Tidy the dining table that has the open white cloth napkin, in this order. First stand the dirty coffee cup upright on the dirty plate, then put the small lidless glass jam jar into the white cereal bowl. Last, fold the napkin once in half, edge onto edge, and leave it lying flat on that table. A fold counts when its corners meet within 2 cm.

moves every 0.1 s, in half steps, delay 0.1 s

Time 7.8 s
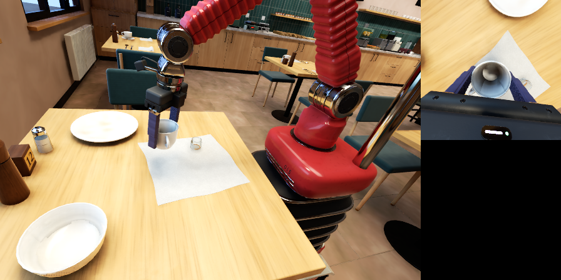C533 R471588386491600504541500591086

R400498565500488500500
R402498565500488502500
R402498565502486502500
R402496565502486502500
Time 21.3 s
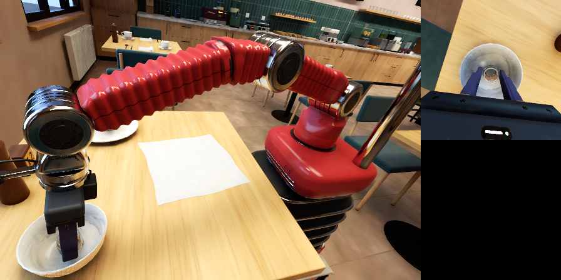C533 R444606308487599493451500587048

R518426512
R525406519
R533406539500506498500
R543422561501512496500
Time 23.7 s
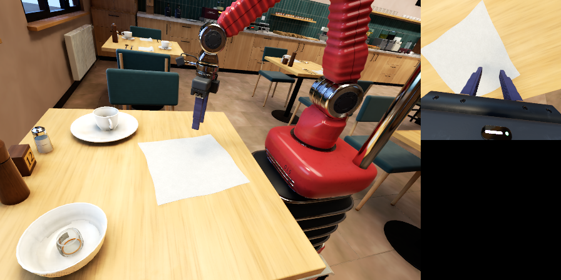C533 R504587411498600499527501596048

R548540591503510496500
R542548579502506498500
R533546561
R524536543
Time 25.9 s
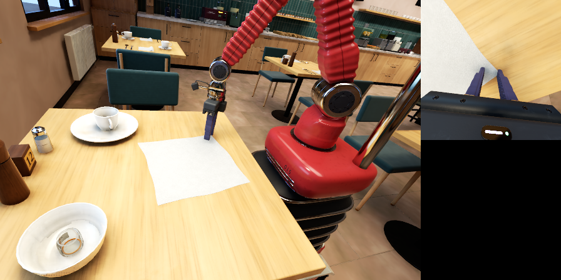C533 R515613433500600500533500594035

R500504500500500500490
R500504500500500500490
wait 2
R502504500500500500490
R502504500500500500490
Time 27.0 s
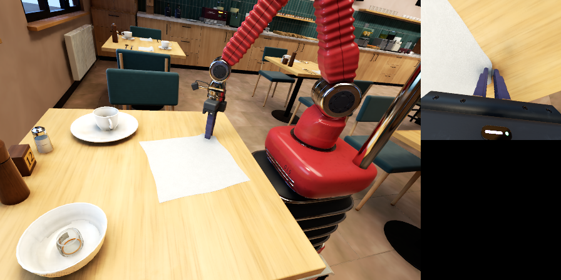C533 R515613433500600500533500594012

R500502500500500500494
hold
hold
R499484494500496500500
R497462485500492500500
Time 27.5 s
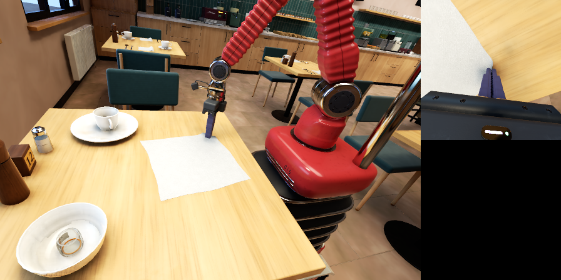C533 R515613433500600500533501594002

R489444463500482500500
R482438444500472500500
R477438428500464500500
R475442426500462500500
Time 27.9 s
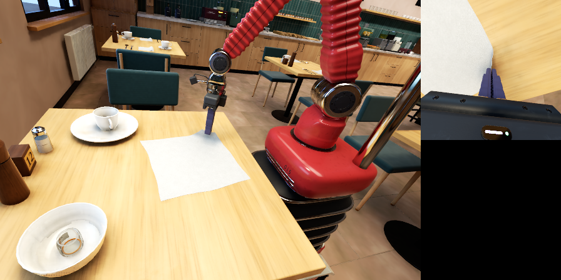C533 R513604426500600500522500598002

R476446424500460498500
R476446424500460500500
R480450423498460500500
R486458426498462500500
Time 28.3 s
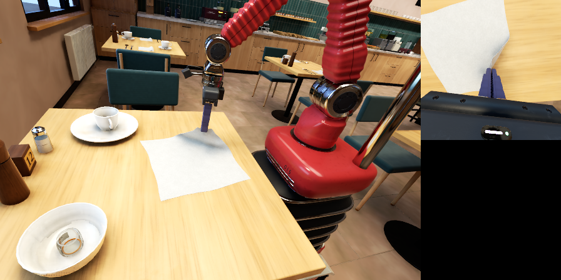C533 R508593411500600501495499600002

R493472429498462500500
R505484432500462500500
R518500436500460500500
R526510440498460500500
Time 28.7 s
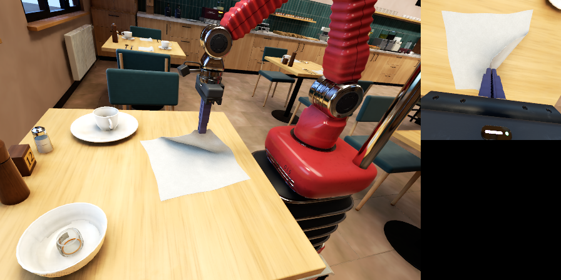C533 R506587397500600501468499595002

R531520443498460500500
R535522444498462500500
R538524448500462500500
R543524455498462500500
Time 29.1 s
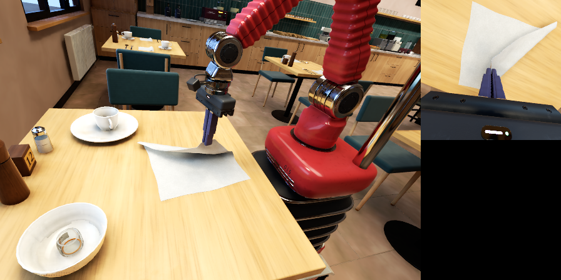C533 R512590385500600500443500582002

R545524466498460500500
R548522474498460500500
R550522481500462500500
R554522486500462500500
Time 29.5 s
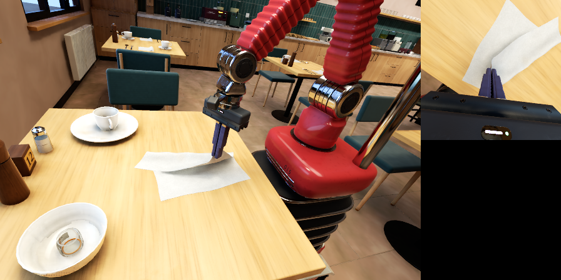C533 R521596377500600500423500564002

R555522490500464500500
R551520491500466500500
R540516493498472500500
R527512495498480500500
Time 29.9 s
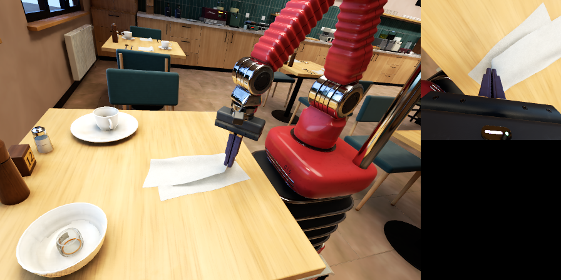C533 R532601374499600500408499540002

R515504497500488500500
hold
hold
hold
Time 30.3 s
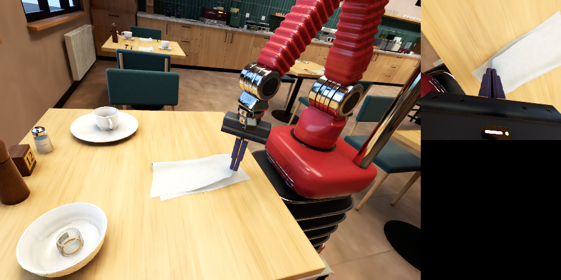C533 R535602374499600500406499533002

hold
R513506507
R524516515
R533526520
R533530520
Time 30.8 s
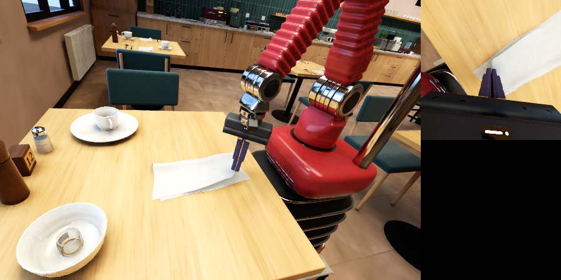C533 R537604375499600500406499533002

R524530513
R513526507
hold
R502504502
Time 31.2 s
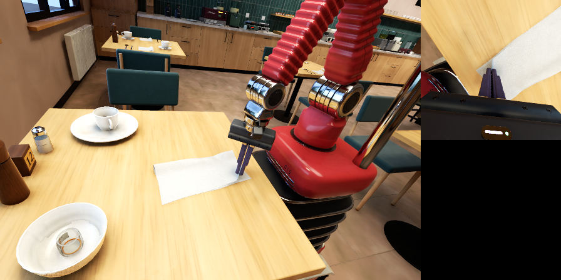C533 R542610378499600500406499533002

hold
R500498500
hold
hold
R500498500500500500530
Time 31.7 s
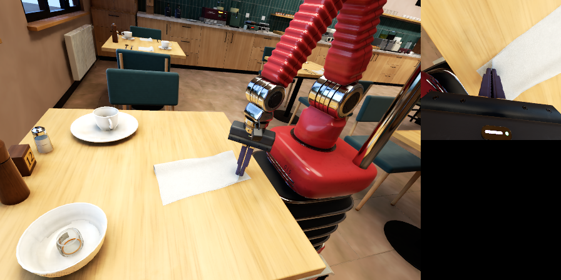C533 R542611378499600500406499533002

hold
hold
hold
hold
hold
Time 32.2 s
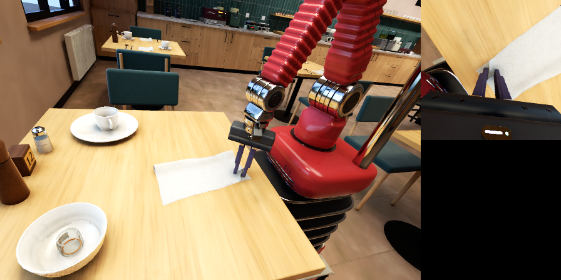C533 R542611378499600500406499533023

hold
hold
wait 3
R515498495
R530498489502500498500
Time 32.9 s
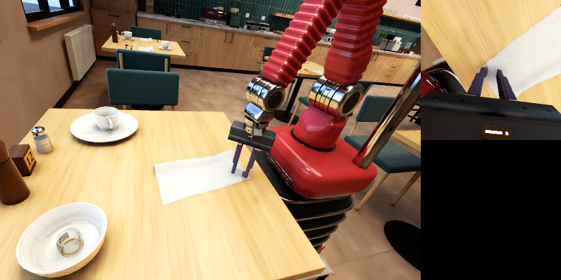C533 R542611378499600500406499533032

R541500485
R541502485502500498500
R537506489
R526508493
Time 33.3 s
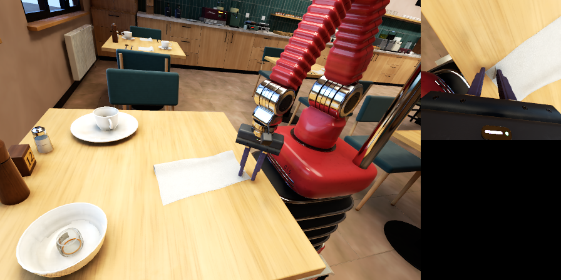C533 R549611375500600502406499533032

R515508497500500498500
hold
hold
hold
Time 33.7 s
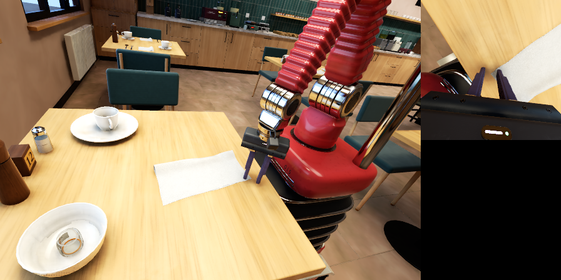C533 R552613374500600502406500533033

R502478500500500500537
R500452500
R491424496500494500500
R475410493500486500500
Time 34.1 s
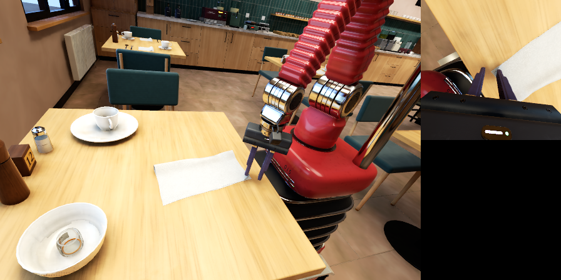C533 R552607374500600502406499533032

R457414490500474500500
R441428487500466500500
R434442485500462498500
R432448485500460500500
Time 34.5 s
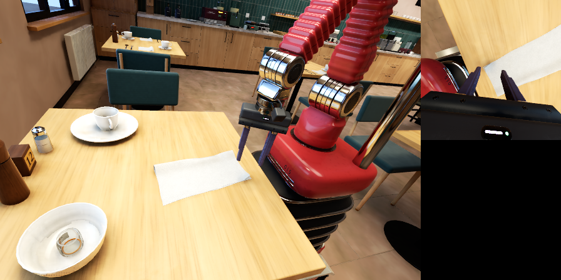C533 R543591372500600502401499515061

R432452485500460500500
R434450485500460500500
R434450485498460500500
R434450483498460502500
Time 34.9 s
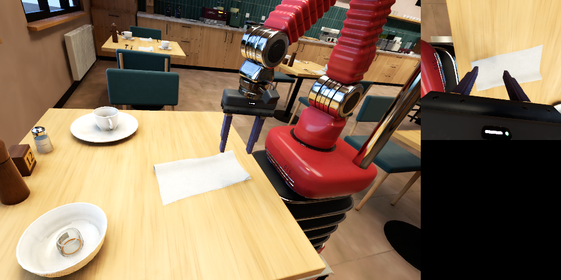C533 R529581369500600501401500487069

R437454486500464502500
R443458487500468500500
R457468490500474500500
R471476492500482500500
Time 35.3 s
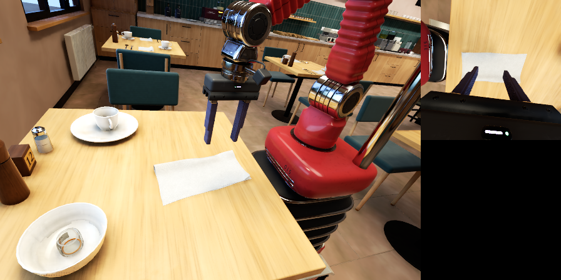C533 R517572367500600500407500463069

R486486497500490502500
hold
R500498500
hold
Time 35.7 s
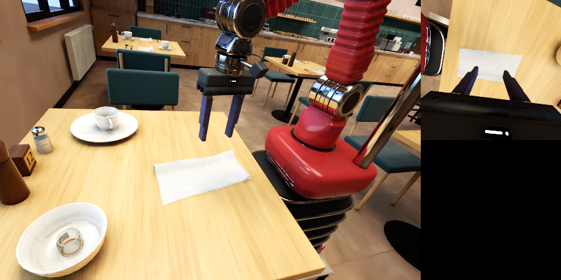C533 R515570366500600500410500457069

hold
hold
hold
hold
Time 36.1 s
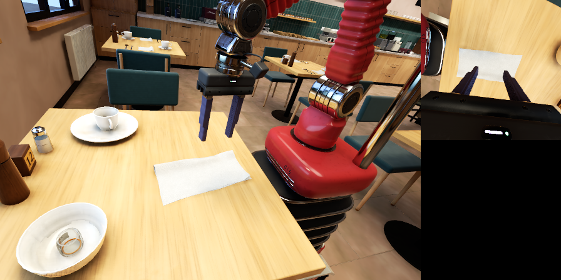C533 R514570366499600500410499457069

hold
hold
hold
hold
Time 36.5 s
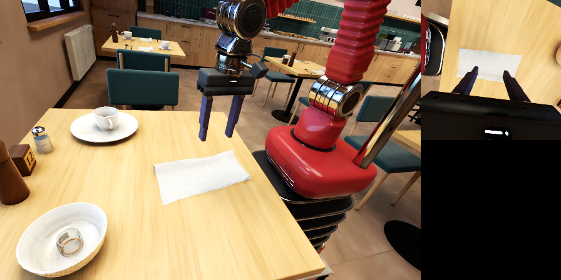C533 R515570366499600500410499457069

done
